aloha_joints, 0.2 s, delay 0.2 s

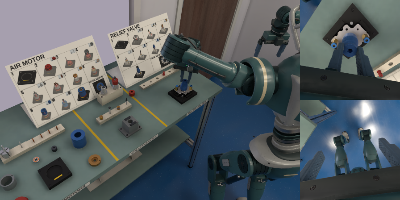R joints 98 20 -76 110 -77 103 -88, 351 -27 242, 0 0 -100, 0 -100 0, 110. L joints -20 113 3 123 -80 64 11, 342 374 101, 0 0 -100, 40 92 0, 25. Torso joints 405. Base. Camera -625 709 920, 71 -12 -70, -11 -99 5
[-0.350, 1.981, 0.056, 2.141, -1.393, 1.110, 0.197, 0.23, 1.716, 0.355, -1.326, 1.922, -1.336, 1.797, -1.530, 1.00, 0.405, 0.000, 0.000, 0.000]

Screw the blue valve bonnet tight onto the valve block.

[-0.350, 1.979, 0.057, 2.141, -1.394, 1.111, 0.179, 0.34, 1.716, 0.355, -1.326, 1.922, -1.336, 1.797, -1.530, 1.00, 0.405, 0.000, 0.000, 0.000]
